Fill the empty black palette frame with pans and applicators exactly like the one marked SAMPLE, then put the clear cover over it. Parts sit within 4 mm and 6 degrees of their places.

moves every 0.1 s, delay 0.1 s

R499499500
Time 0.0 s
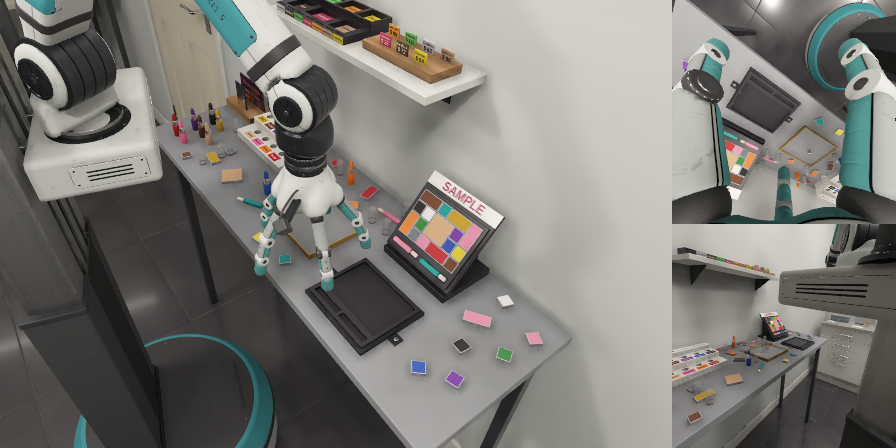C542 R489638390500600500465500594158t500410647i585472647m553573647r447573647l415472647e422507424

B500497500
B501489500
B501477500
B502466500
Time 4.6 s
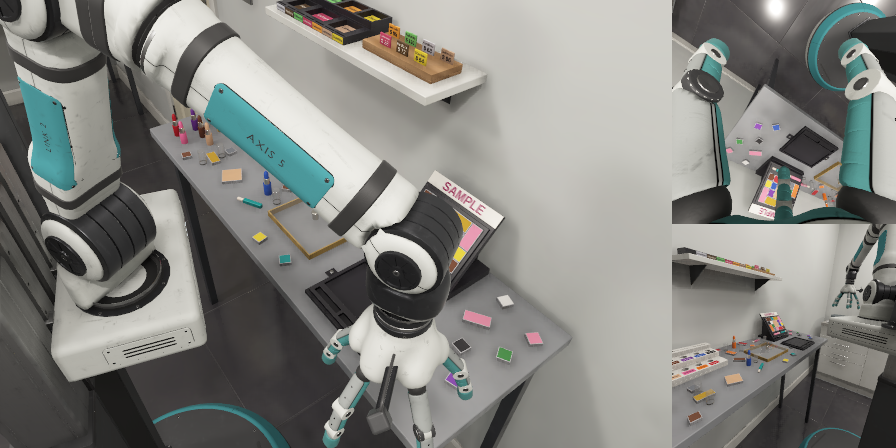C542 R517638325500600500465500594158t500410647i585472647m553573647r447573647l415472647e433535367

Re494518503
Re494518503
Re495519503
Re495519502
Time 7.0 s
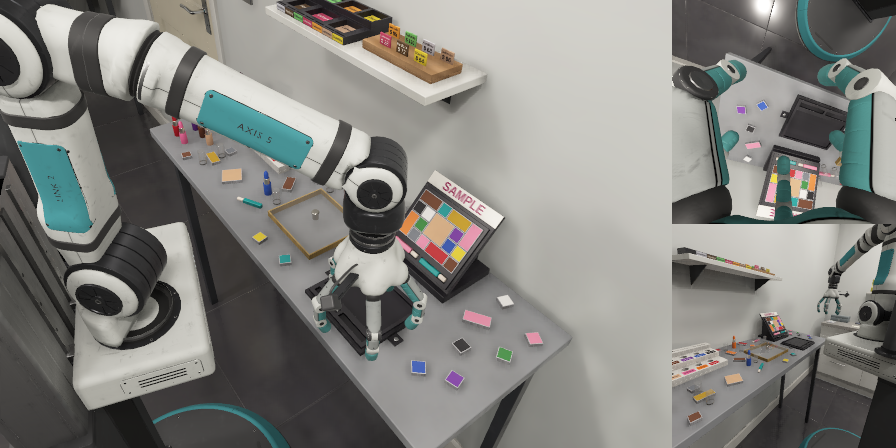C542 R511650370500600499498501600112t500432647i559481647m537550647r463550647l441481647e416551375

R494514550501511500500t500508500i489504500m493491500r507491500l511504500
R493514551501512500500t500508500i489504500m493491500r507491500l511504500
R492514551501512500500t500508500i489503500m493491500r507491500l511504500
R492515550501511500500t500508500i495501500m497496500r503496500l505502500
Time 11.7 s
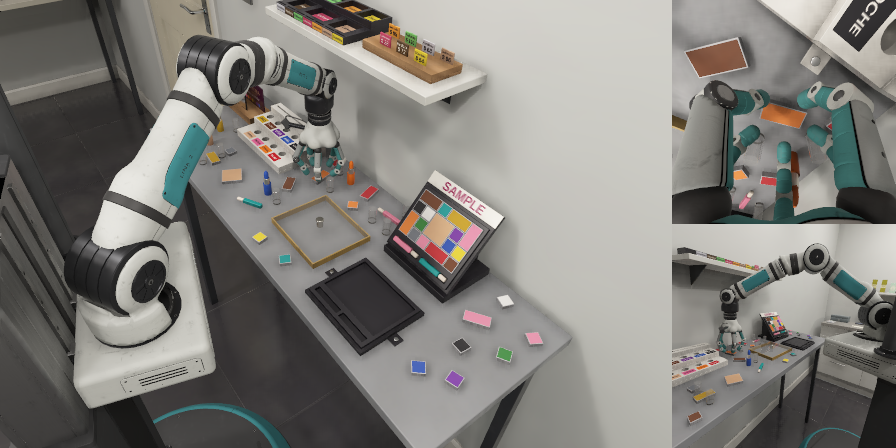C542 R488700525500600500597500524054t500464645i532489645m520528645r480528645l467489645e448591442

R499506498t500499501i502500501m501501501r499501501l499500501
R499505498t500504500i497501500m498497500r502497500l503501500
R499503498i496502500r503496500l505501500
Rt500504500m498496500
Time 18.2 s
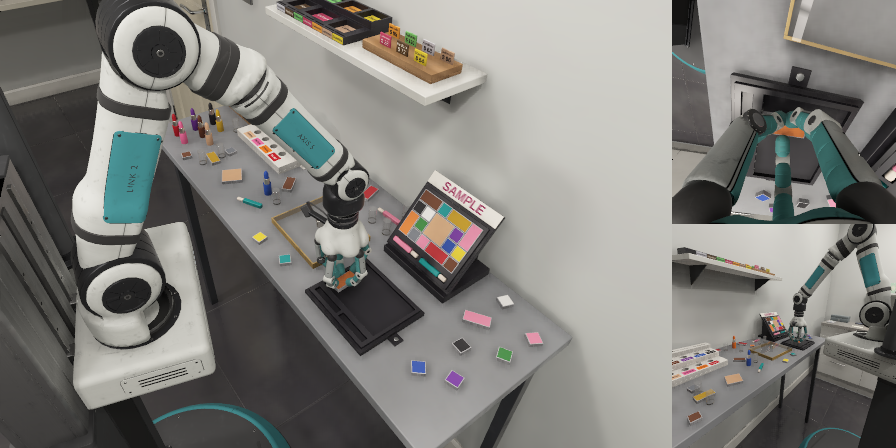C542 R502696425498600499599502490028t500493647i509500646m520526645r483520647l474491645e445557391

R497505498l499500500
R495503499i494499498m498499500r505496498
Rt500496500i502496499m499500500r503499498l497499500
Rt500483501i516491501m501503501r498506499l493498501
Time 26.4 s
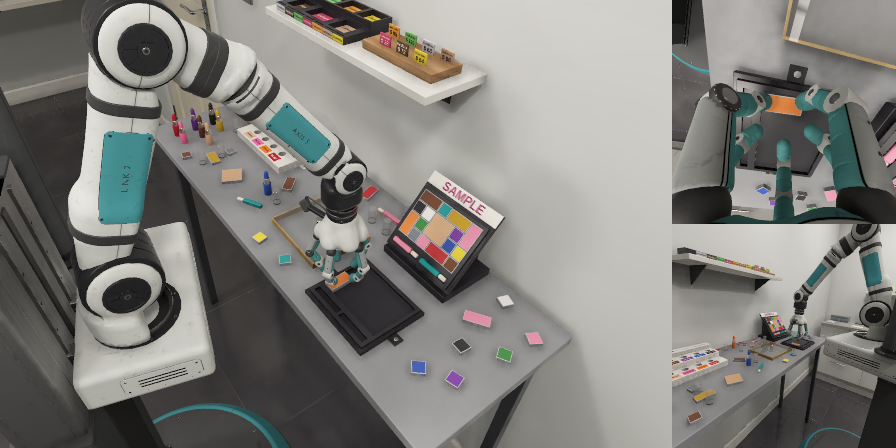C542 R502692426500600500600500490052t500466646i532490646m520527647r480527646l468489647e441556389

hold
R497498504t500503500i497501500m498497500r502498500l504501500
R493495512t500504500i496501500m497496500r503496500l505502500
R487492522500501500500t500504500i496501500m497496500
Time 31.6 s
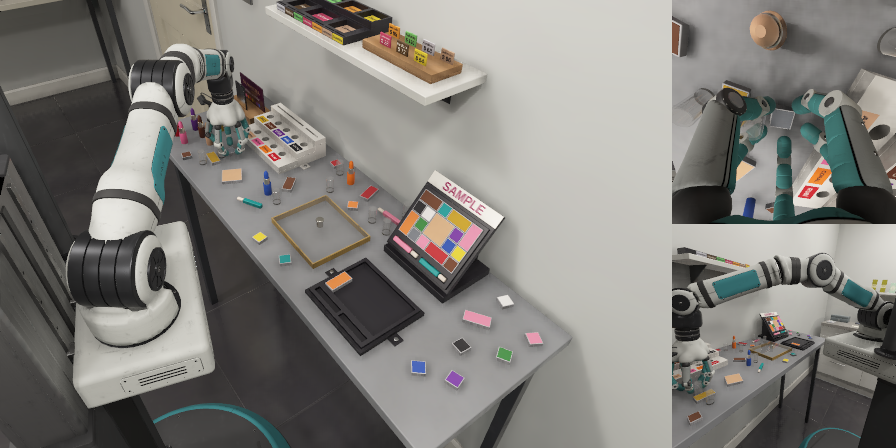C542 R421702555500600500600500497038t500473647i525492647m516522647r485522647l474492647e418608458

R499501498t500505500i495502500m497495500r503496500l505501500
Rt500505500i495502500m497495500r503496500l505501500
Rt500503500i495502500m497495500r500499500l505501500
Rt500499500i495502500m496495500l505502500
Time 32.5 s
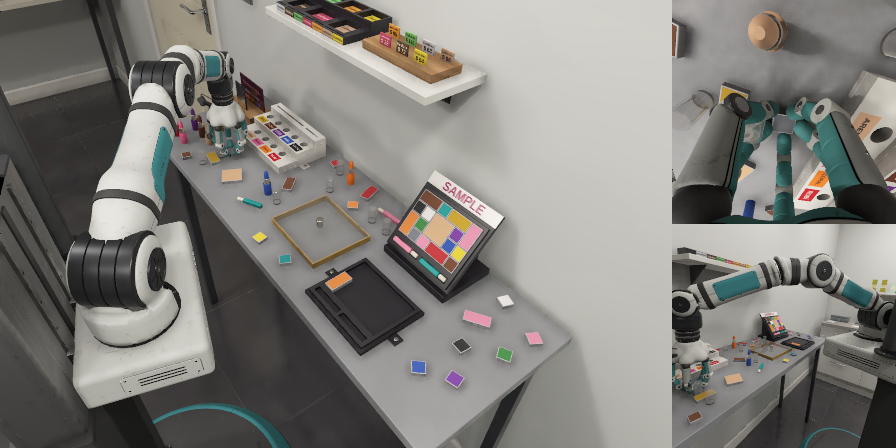C542 R421702555500600500600500497026t500478646i517494646m512516647r487518647l480494647e418607458

Rt500505498
hold
hold
R499495499
R499487499
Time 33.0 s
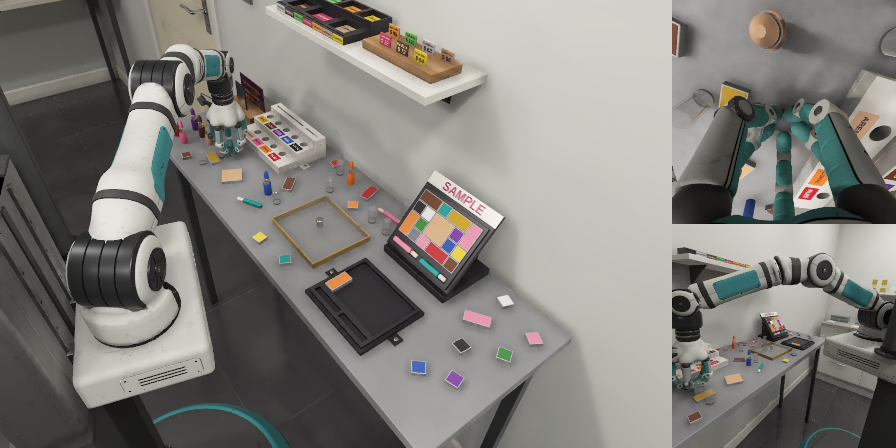C542 R421702555500600500600500497019t500483645i515494646m510513645r489516646l482494646e418607457

R499475499
R499468498
R501471494
R504479488500501500500
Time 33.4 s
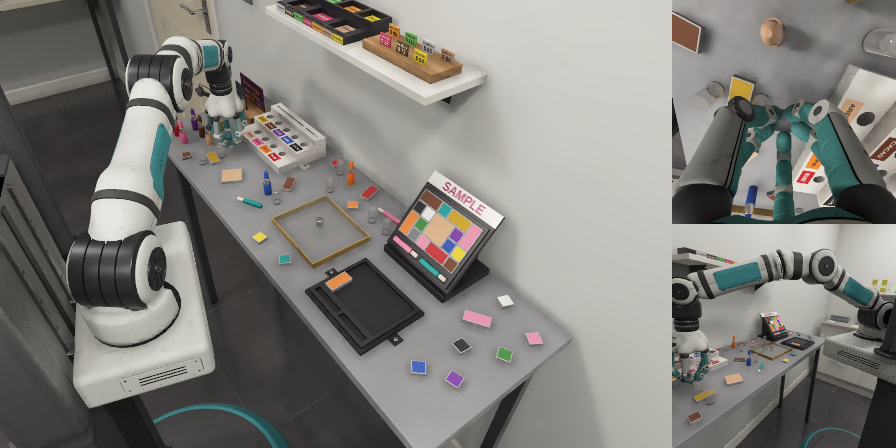C542 R420692555500600500600500497019t500483645i515494646m510513645r489516646l482494646e418601455

R509485476
R513488465500502500500
R518490456500502500500
R522493451500502500500
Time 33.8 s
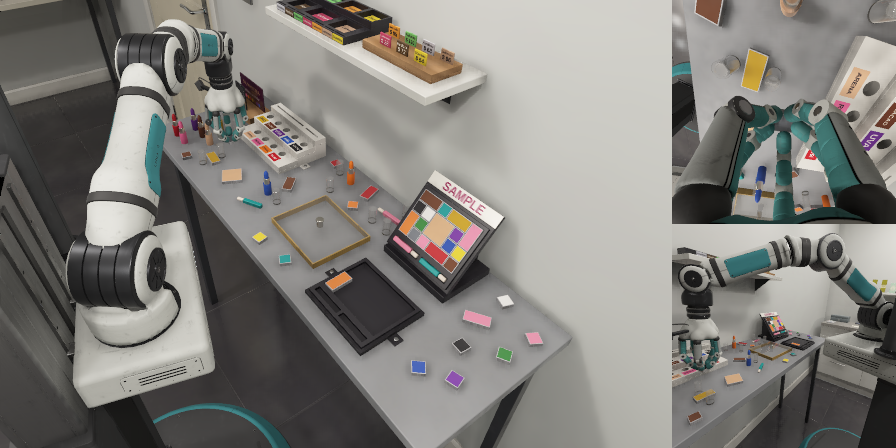C542 R425686543500600500600500494019t500483645i515494646m510513645r489516646l482494646e421585445

R522494449500502500500
R521494449499502500500
R520495451499502500500
R520497452500502500500
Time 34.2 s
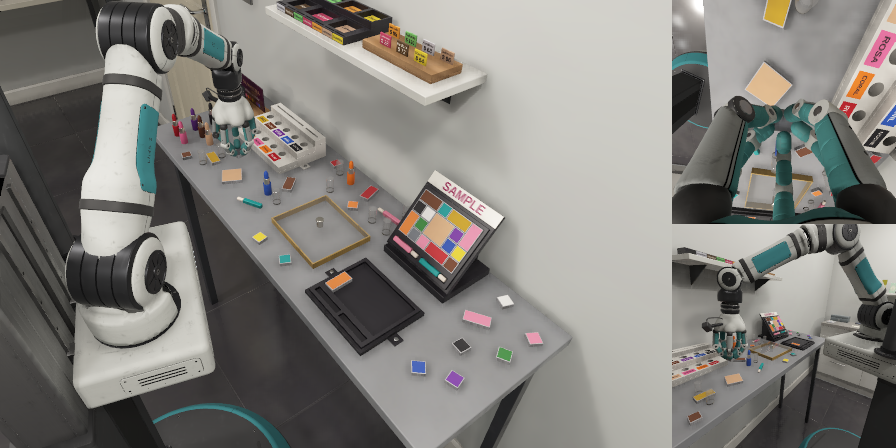C542 R435683521500600500600500492019t500483645i514494646m510513645r489516646l482494646e424570430

R522498454
R523499455499501500500
R525500455499502500500
R526499454
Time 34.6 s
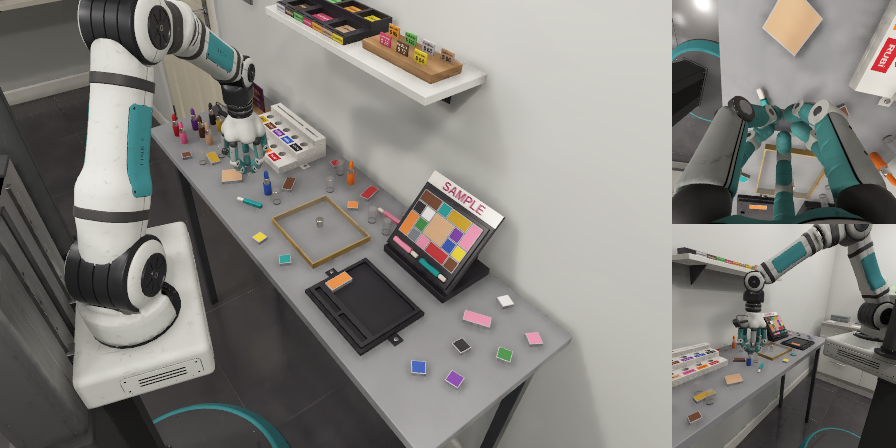C542 R445683501500600501599500489019t500483645i514494646m510513645r489516646l482494646e427562417

R527499453
R527500453
R528501455499501499500
R529501456
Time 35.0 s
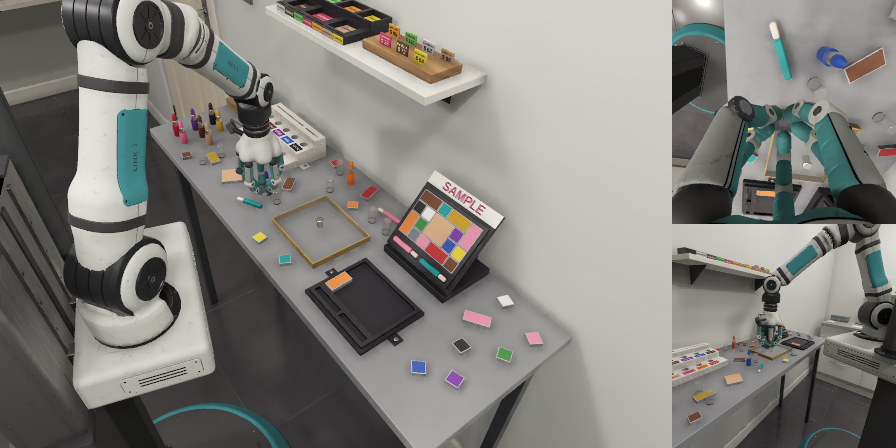C542 R458684481500600501599501488019t500483645i514494646m510513645r488516646l482494646e429557404

R529502457
R530504457
R530505457
R529505457
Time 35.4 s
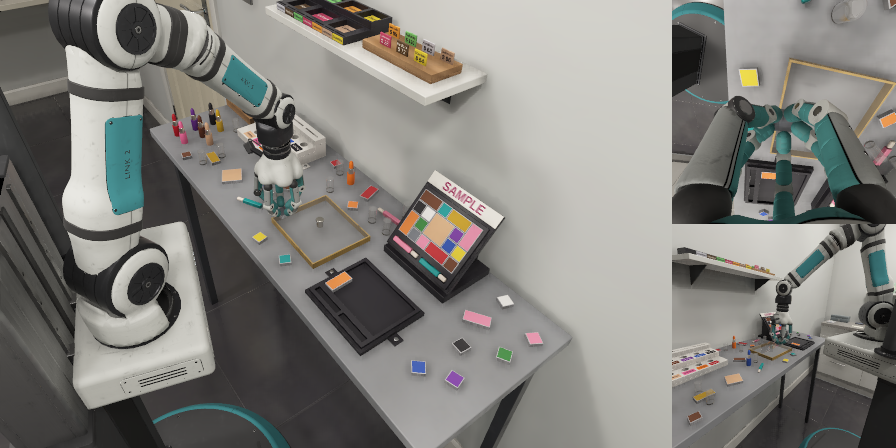C542 R471685462500600500599500488019t500483645i514494646m510513645r488515646l482494646e431555396

R529504456
R530504455
R531504455500499499500
R532504456
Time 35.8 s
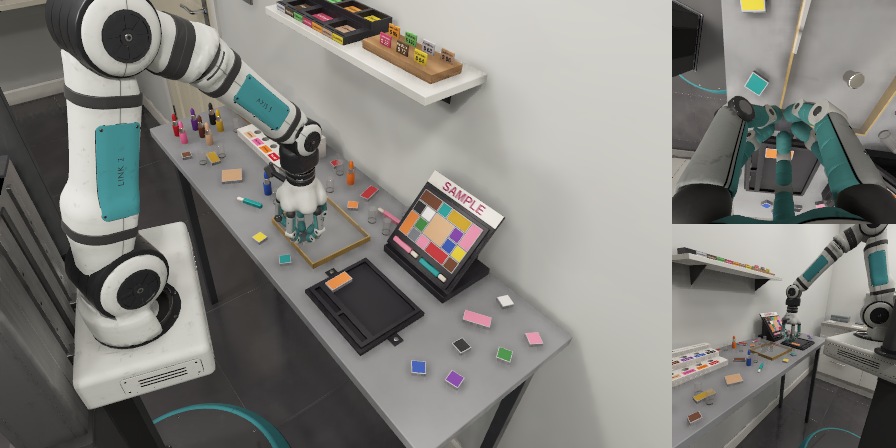C542 R485687443500600501599500488019t500483645i514494646m510513645r488515646l482494646e433554390

R533507458499499500500
R533511461
R528512466
R521510472
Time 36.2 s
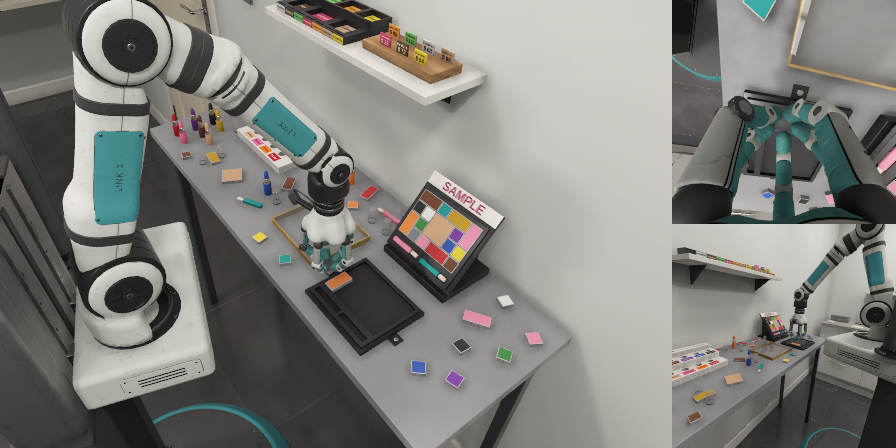C542 R499691425499600501599501489019t500483645i514494646m510513645r488515646l482494646e440555388

R514506480
R507503488499499499500
R503500494
hold
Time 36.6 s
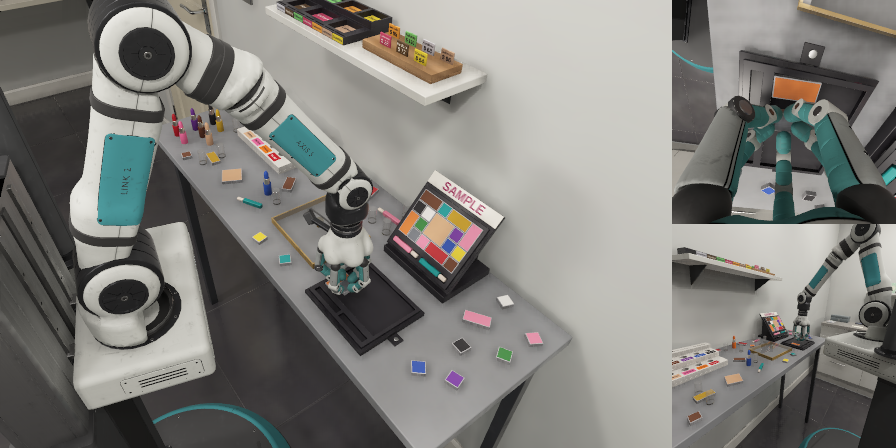C542 R504694418500600500600500490019t500483645i514494646m510513645r488515646l482494646e443556388

hold
hold
R499500499
Ri496503497
R498503500500501501500t500500499m496496498r503497498l505502498
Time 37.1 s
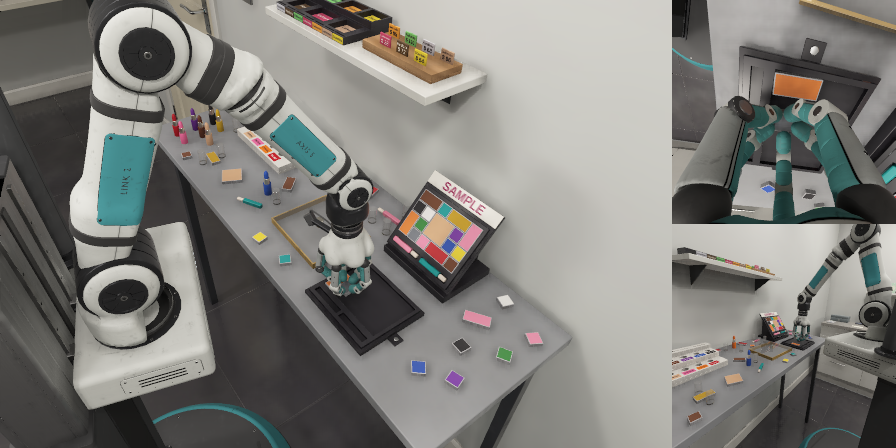C542 R504694418500600500600500490019t500483645i514494646m510513645r488515646l482494646e443556388

R497507501500501502500t500499500i497502498m497497498l504502498
R497508501r502497498
R498506501
R496503501i498502499r502498499
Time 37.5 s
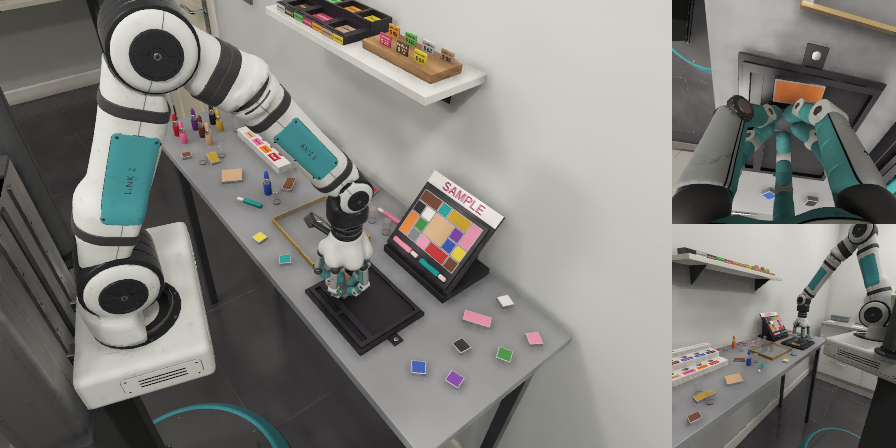C542 R504697419498600499599502489019t500483644i514494646m510513646r488515646l482493646e445557389

R494501500m497498499l503502498
R496500500t500498501i501501499m499500499r501500499l501501499
Rt500495502i505500501m502504501r499502501l497500500
Rt500493502i508498501m504507501r497504501l494499501
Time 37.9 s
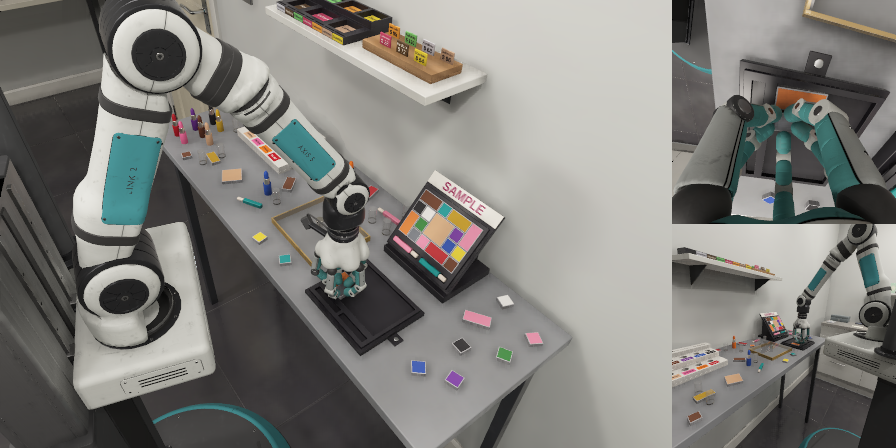C542 R502698419498600499599502489020t500482645i515494645m510513646r488516645l482493646e445557390

Ri508498501r497504501
hold
hold
Rm501501500
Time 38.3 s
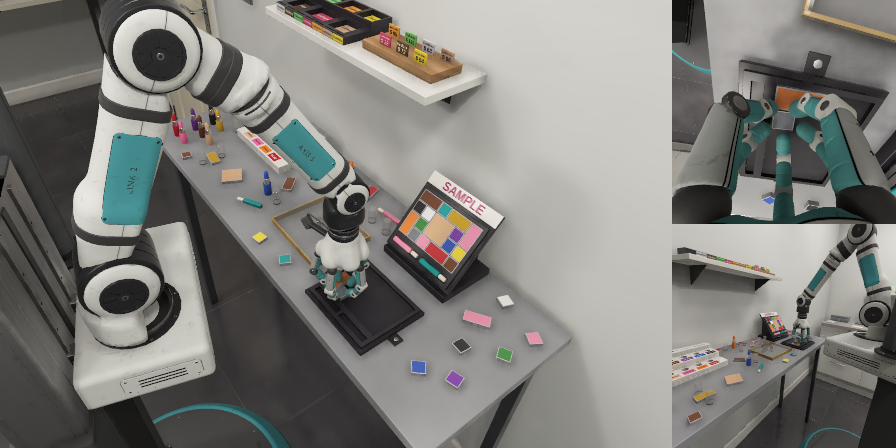C542 R502698419498600499599502489033t500475647i523492646m514519647r486520646l477492647e445557390

hold
hold
R501492498
R504485497t500498500i502500500m501502500r499502500l498500500
R515481493501499500500t500495500i505499500m503504500r497504500l495499500
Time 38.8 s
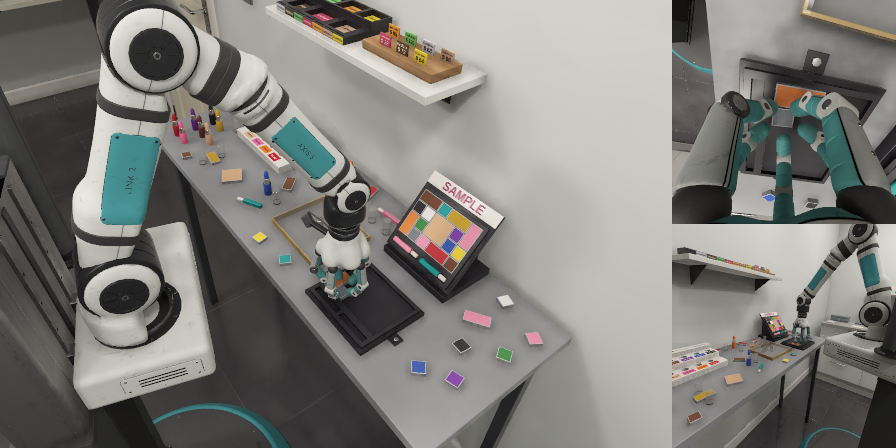C542 R503695419498600500599502489034t500475647i524492646m515520647r485520646l476492647e443556389

R528481489t500492500i508497500m505507500r495507500l492498500
R539483488500498500500t500493500i507497500r495507500l493497500
R545487487499497500500t500495500l495498500
R549492486500497500500
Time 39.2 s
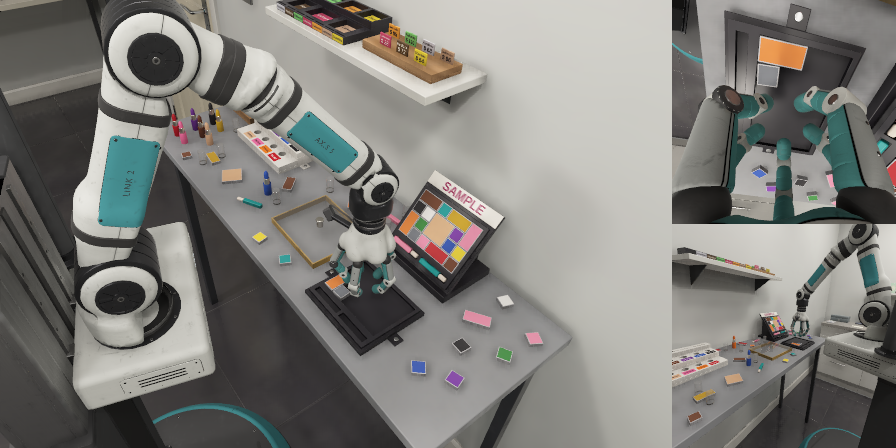C542 R519688414498600500600502492050t500467647i531490646m519526647r480527646l469490647e449558387

R551496485500497499500m501501500
R551500484500497499500i501500500
R550502484500497499500
R551500484500496499500
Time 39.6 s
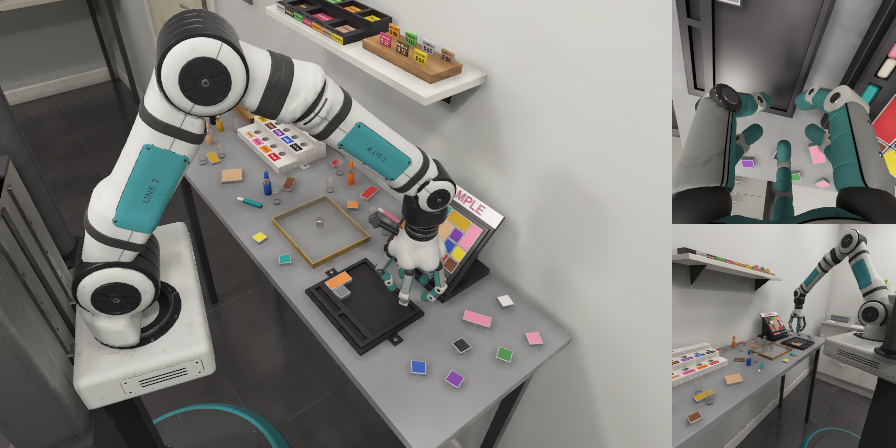C542 R542688408498600500600502497052t500466647i532489646m520527647r480528646l468489647e463565387

R551497483500496498500
R551497482500497498500
R551498482500497498500
R551500483500497499500
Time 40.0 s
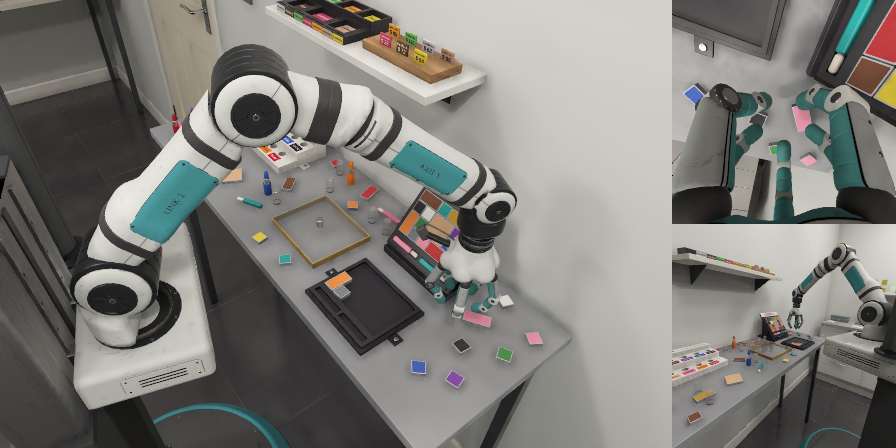C542 R565687401499600500600501503052t500466647i532489646m520527647r480528646l468489647e477576386

R550502483500497499500
R549504484500497499500
R547505485500497499500
R541506488
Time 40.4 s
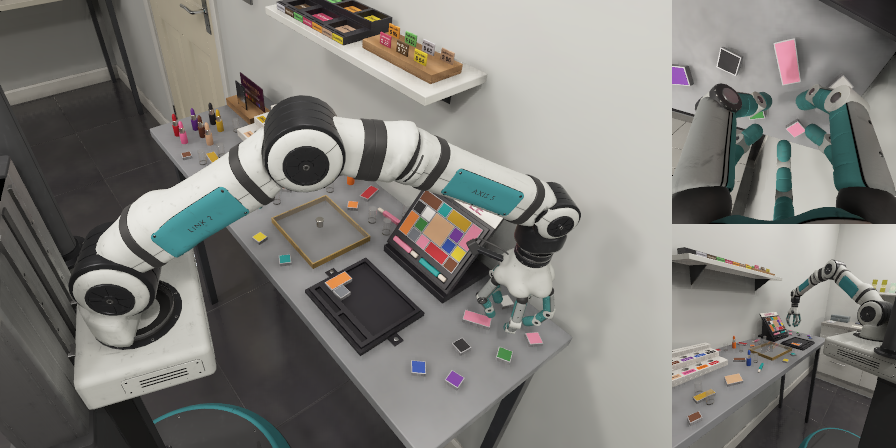C542 R588689394499600500600501507052t500466647i532489646m520527647r480528646l468489647e492594383

R533506491500498499500
R523505494
R513503497
R505501499
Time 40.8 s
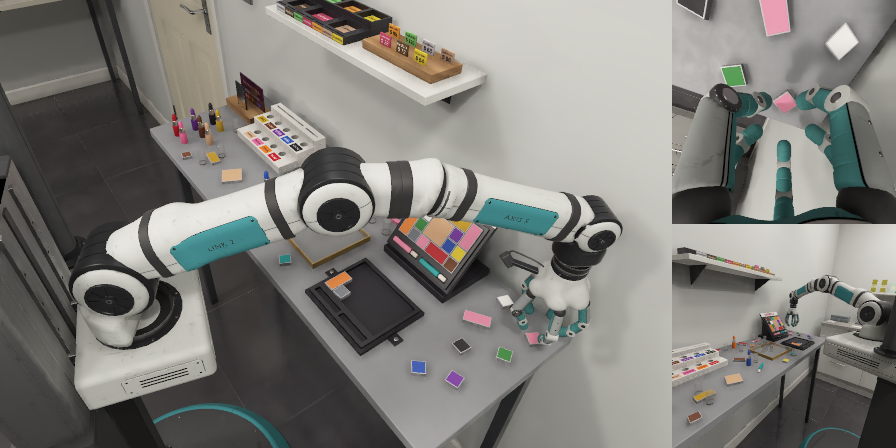C542 R599691392499600500600501509052t500466647i532489646m520527647r480528646l468489647e499609382

hold
R499499499500500499500
hold
hold
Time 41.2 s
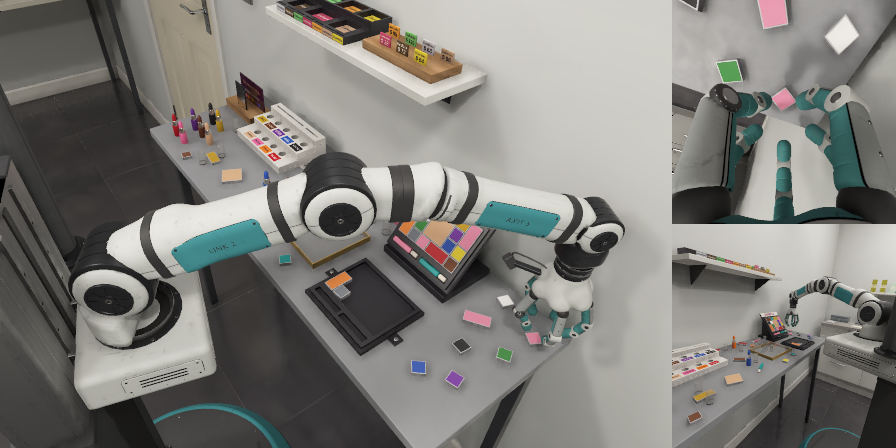C542 R599692391500600500600500509052t500466647i532489646m520527647r480528646l468489647e499609382

hold
hold
R499499501
R498499501
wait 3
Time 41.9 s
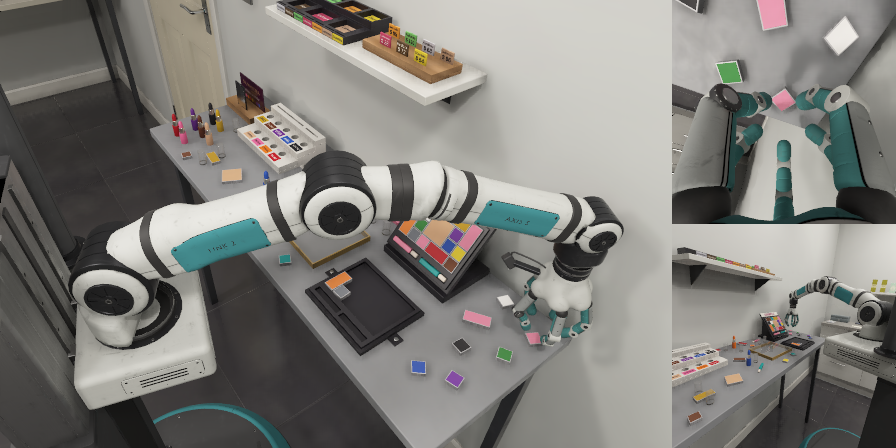C542 R599692392500600500600500509052t500466647i532489646m520527647r480528646l468489647e499608383

R499509500500499500500t500504500i497501500m498497500r502498500l504501500
R499519500t500505500i496501500m497496500r503496500l505502500
R499521501t500505500m497496500l505502500
R498517501t500505500i496502500m497496500r503496500l505502500
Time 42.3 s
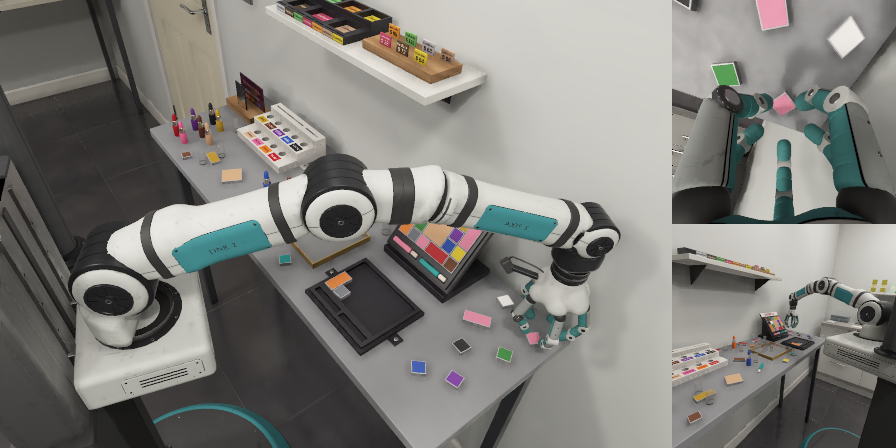C542 R599697392500600500599500510046t500470647i530490646m518525647r481526646l471491647e500611383

R498511501t500505500i496502500m497496500r503496500l505502500
R498507500t500505500i496502500m497496500r503496500l505502500
R498503500500499500500t500505500i496501500m497496500r503496500l506502500
Rt500505500i496501500m497496500r503496500l506502500
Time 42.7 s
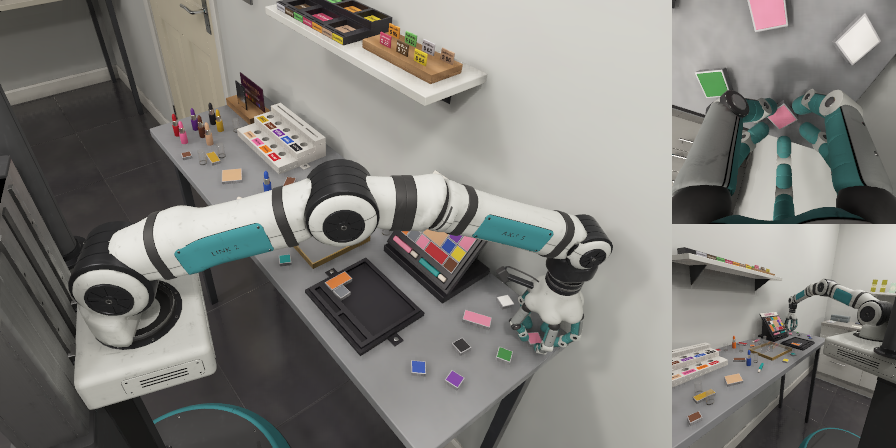C542 R599702392500600500599500510035t500476647i526492646m515520647r485521647l477493647e501612383

R499500499t500505500i496501500m497496500r503496500l506502500
Rt500505500i496501500m497495500r503496500l506502500
R499500500t500500499i495501500m499499499r503496500l501500499
Rt500500499i495501500r500500499
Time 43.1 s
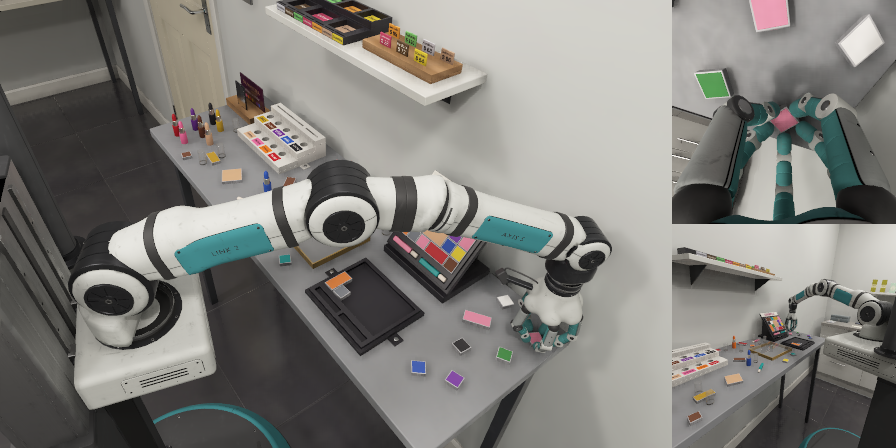C542 R599702392500600500599500511027t500480648i521493647m513518648r487518647l481494648e501613383

Ri495502500m500500499r499500499
R499500500t500503499i498501499m498496499r502496498l505502498
Rt500507498i494502497m495492497r506492497l510503496
Rt500507497i494502496m495492496r506491496l511503496
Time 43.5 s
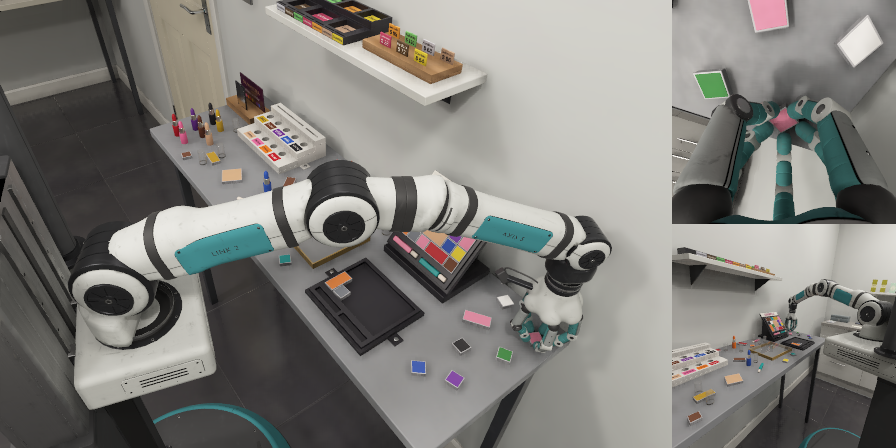C542 R599702393500600500599500511026t500479647i519494647m512517647r488517646l481494647e501613383

Rr504493497l509503496
R499501500m497495497r503494497
Rm497495497
R498500500
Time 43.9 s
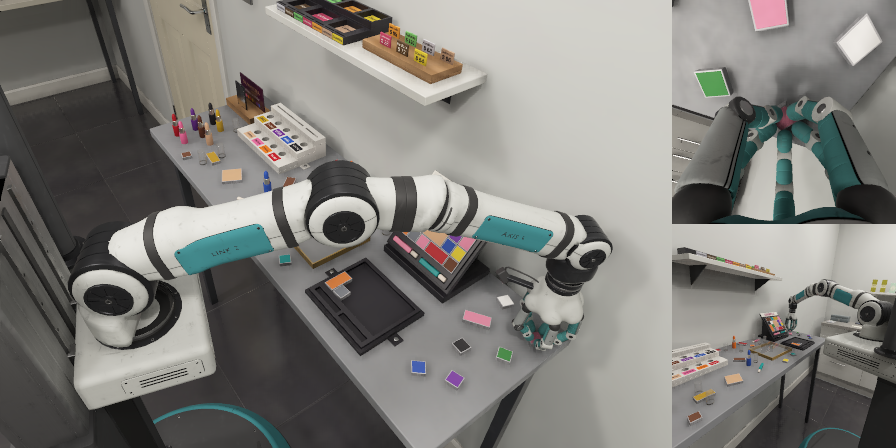C542 R599702392500600500599500511018t500484645i518494646m510514645r490514646l484495646e501613383

R497495499
R494489499
R486480501500498499500t500502500i495502498m499496499r502496498l505501498
R477475505500496499500m499497499
